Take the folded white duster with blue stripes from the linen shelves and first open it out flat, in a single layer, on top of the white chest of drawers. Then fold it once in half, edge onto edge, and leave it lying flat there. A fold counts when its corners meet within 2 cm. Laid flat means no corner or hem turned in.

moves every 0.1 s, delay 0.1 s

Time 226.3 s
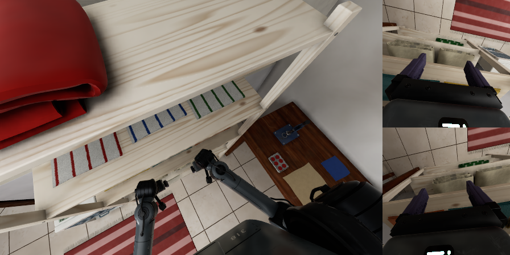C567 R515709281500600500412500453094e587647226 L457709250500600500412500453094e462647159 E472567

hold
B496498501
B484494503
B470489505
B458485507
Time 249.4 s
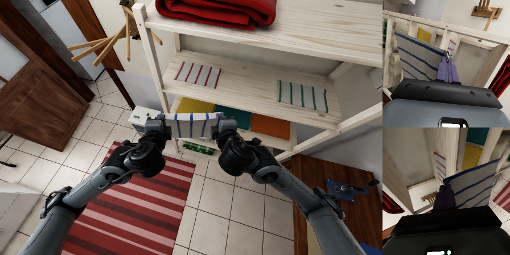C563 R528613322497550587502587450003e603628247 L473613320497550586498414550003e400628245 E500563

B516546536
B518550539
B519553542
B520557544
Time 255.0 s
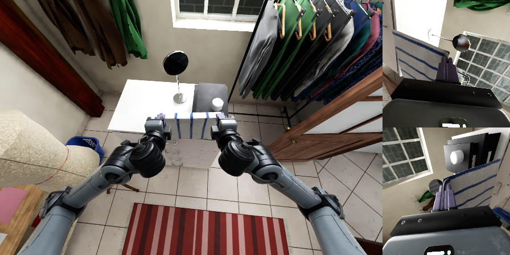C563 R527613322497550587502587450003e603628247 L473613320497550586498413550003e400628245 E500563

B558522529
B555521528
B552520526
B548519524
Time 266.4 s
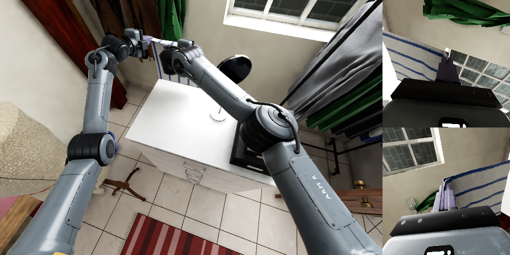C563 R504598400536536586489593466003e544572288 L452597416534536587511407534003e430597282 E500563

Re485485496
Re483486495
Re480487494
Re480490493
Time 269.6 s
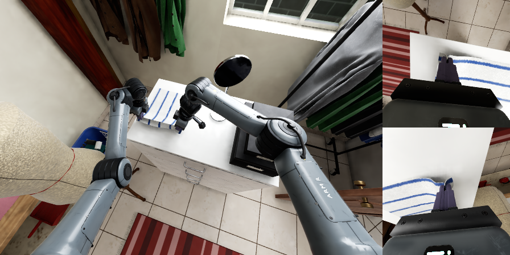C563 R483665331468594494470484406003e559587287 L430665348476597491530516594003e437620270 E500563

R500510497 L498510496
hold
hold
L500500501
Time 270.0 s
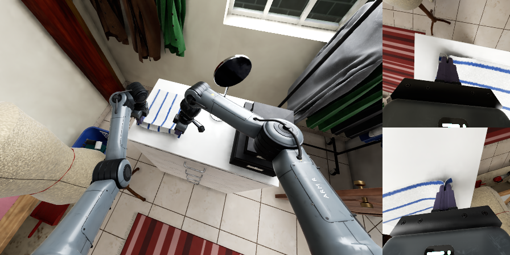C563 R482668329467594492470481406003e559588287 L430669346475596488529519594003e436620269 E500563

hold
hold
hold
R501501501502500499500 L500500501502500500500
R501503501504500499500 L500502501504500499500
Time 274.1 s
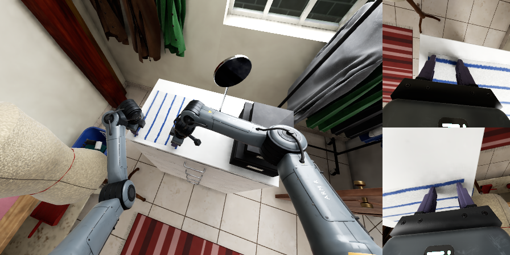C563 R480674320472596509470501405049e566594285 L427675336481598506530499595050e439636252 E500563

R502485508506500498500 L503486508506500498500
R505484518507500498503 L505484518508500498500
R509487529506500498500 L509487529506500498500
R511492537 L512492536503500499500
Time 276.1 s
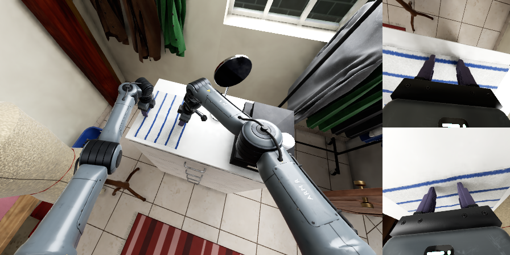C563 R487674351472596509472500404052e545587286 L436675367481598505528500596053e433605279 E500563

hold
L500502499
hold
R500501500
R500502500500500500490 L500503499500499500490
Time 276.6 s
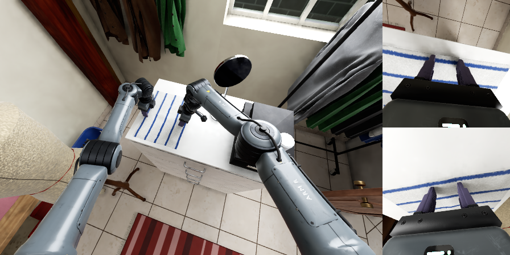C563 R487675351472596509472500404052e544587285 L436675367481598506528500596053e433605279 E500563

R500502499500500500490 L500503499500499500490
R500502499500500500490 L500503499500500500490
L500503499500500500490
R500502499500500500490 L500503498500500500490
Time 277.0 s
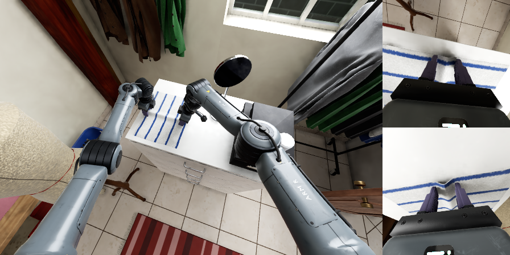C563 R487675351472596508472500404042e544587285 L436675367481598506528500596043e433605279 E500563

R500502499500500500490 L500503498500500500490
R500502499500500500490 L500503499499500500490
hold
R501502499500500500490 L500503498500500500490
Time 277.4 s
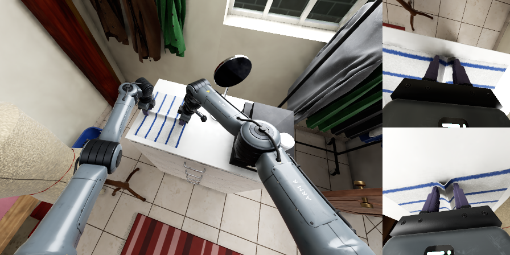C563 R487675351472595508472500404033e544587285 L436675367481598505528500596033e433604279 E500563

R501502499500500500490 L500503498500500500490
R500502499500500500490 L500503498500500500490
R500502499500500500490 L500503498500500500490
L500503498500500500493
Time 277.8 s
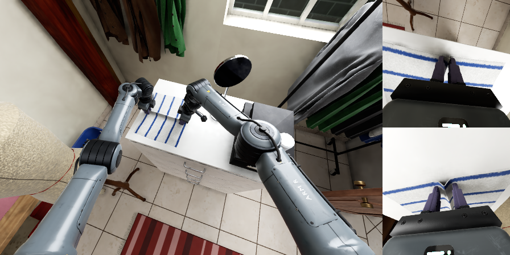C563 R487675351471595509472500404023e544587285 L436675367481598506528500596013e433605279 E500563

R501502499500500500490 L500503498500500500494
R501502499500500500490
R501502499500500500490 L500503498499500500495
hold
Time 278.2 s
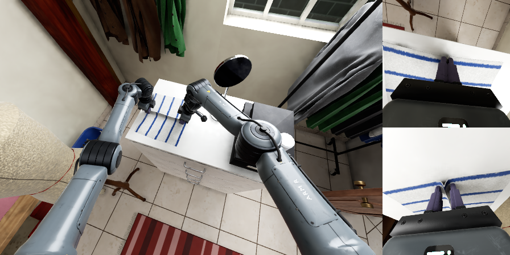C563 R487675351471595509472500404013e545587285 L436675367481598506528500596003e433605279 E500563

R500502499500500500494
R500502499500500500494
R500502499500500500495
hold
hold
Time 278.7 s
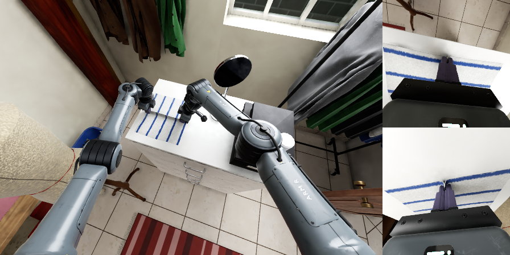C563 R487675351471595509472500404004e545587285 L436675367481598505528500596003e433604279 E500563

hold
hold
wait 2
R501492500503500498500 L501493499504500499500
R501480501507500497500 L501481500508500498500
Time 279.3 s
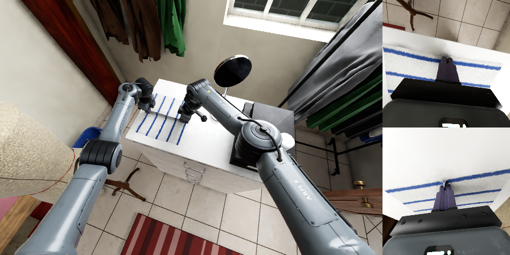C563 R487675351471595509472500404003e545587285 L436675367481598505528500596003e433604279 E500563

R501467503512500496500e535486509 L501468503512499497500
R501459506515500495500 L501459507515499495500
R503457510515501493500 L502457510516500493500
R504459514514501491500 L503459513515501492500
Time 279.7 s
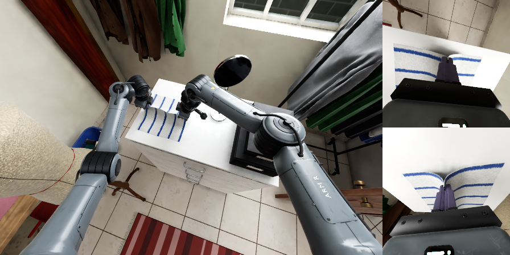C563 R488662353477594525473518406003e558582289 L437662368486596523527482595003e429615273 E500563

R504461517514501490500 L504460517515501492500
R505462519514502490500 L505462519514501492500
R506464520513502491500 L506464520513501493500
R505469520512502493500 L506468520512501495500
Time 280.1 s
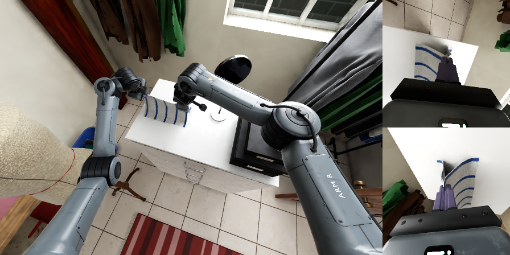C563 R490642361492588547475544414002e557570290 L439643376499589546524456586003e428616271 E500563

R503487511508501496500 L504485511509501497500
R500506500504500498500 L500505500504501498500
R498521489500500499500 L497521490500501499500
R495527484498500500500e498510499 L495528484498500500500
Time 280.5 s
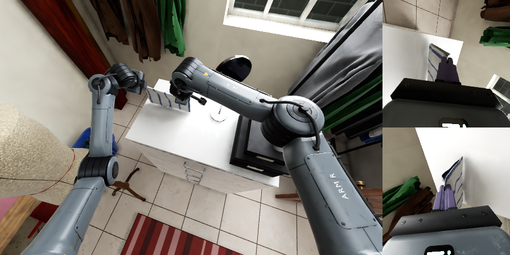C563 R491639364498583555477553419002e556570290 L439639379503584554523447581003e426619269 E500563

R494529479497500501500 L494530479497500501500
R493530476496500501500 L493530476497500501500
R494531475496500501500 L492530475496500501500
R492530474497500501500 L492530475496500501500
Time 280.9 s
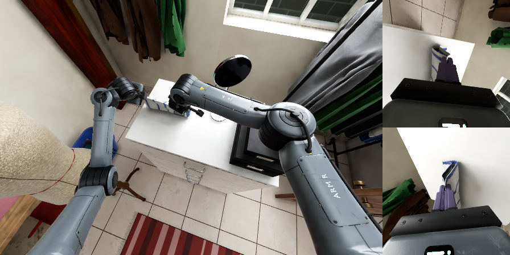C563 R488652355497586551476549416002e556577289 L437652370502586551524450583003e424627261 E500563

R493528476497500501500 L493528476497500501500
R493526476496500501500 L493527476497500501500e499517480
R493525476497500501500 L493525477496500501500e500515481
R493523476497500501500 L494524477496500501500
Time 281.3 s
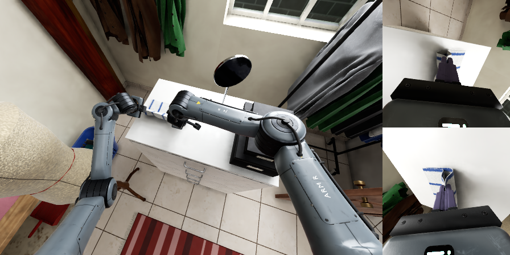C563 R485664344495588547475544414002e556584288 L434664359501589546525455586003e423634252 E500563

R493521478497500501500 L493521478497500501500
R494519480497500501500 L493519480498500501500
R496513485 L495513484
R497507490 L498507490499500500500
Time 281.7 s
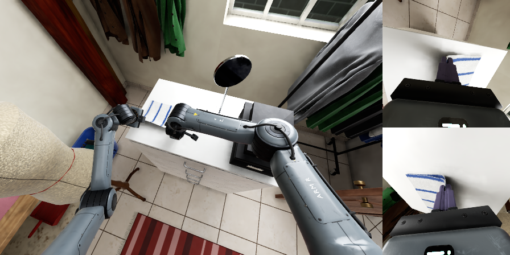C563 R483672335494590543475541412002e556588287 L431672351499590543525459587003e422637246 E500563

L499502496
hold
hold
R500500500
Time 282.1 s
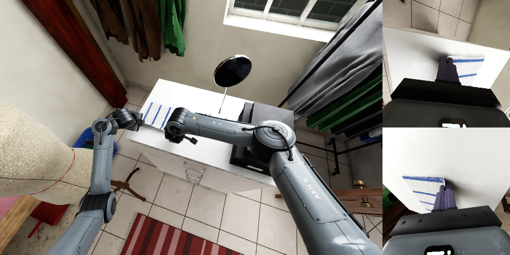C563 R482674333494590543475540412002e555589287 L430674348499591542525459588003e422639244 E500563

R500500500500500500510 L500500500500500500510
R500500499500500500507 L500500499500500500507
R499499497500500500523 L499500498500500500523
R499499496 L499499497
R498498495500500500533 L498497496500500500530
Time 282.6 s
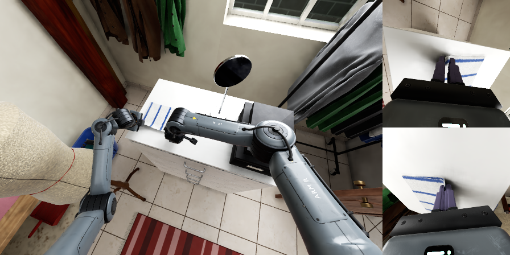C563 R482674332494590543475541412012e555589287 L430674347499591542525459588009e422639243 E500563

R498491493501500500500e500493502 L498490493501500499500
R497484490502500500540 L498484490502500499523
R497476491503500499500 L498476491503500499500
R498469493504500499528 L498468494503500499511e544503506
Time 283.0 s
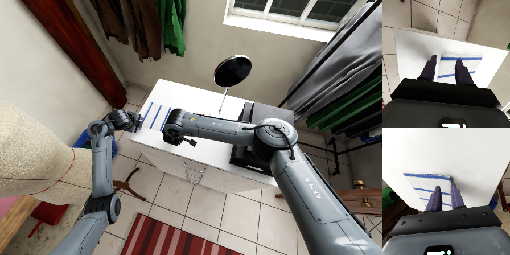C563 R481670329494589545475542413032e555587287 L429670344500590544525457587049e426640242 E500563

R499461499505500499500e495469506 L499461499505500499500e554499507
R501459503506501498506e491454506 L502460502505500499506e548495508
R501464504505501498500e491456504 L501465504505500499500
R501473503504500498500e493467501 L500473504504500499500
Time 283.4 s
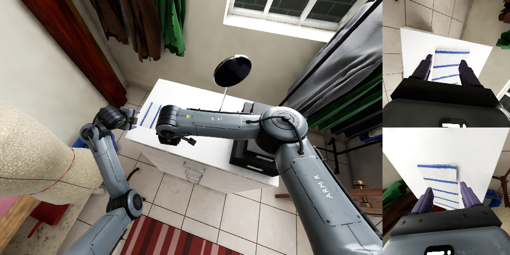C563 R480652328496585552475550417066e553570290 L429652344503586551524450583066e449639246 E500563

R501486502e496482500 L500485502
L501495501
hold
hold
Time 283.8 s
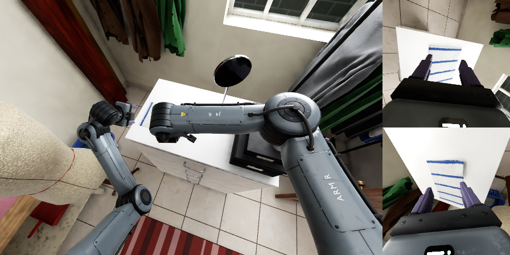C563 R481646329497584555476552418066e552565290 L429647344503585553524448582066e452637248 E500563

hold
hold
hold
hold
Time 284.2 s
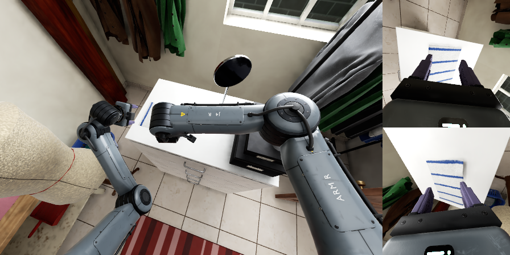C563 R481647329497584554476552418066e552565290 L429647344503585553524448582066e452637248 E500563

hold
hold
hold
hold
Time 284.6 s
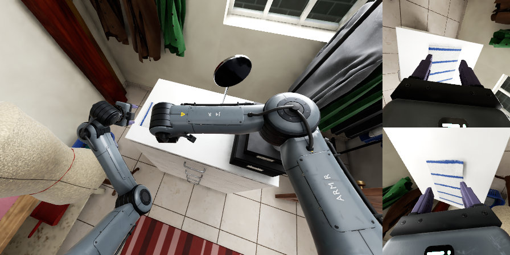C563 R481647329497584554476552418066e552565290 L429647344503585553524448582066e452637248 E500563

done
